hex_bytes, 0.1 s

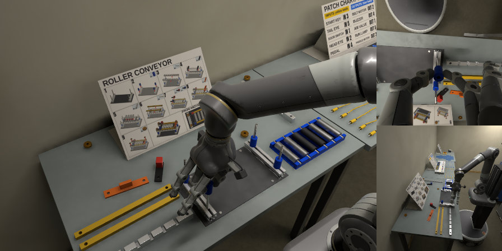R 48 682 505, -8 100 0, -83 -7 -56, 18, tips 0 -23 175, 30 108 170, 0 18 177, -30 95 177. Base. Camera 1635, -1 67 74, 100 1 0

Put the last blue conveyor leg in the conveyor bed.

8007FE8297F3802801FAA800800800800800800800800800800800800800800800
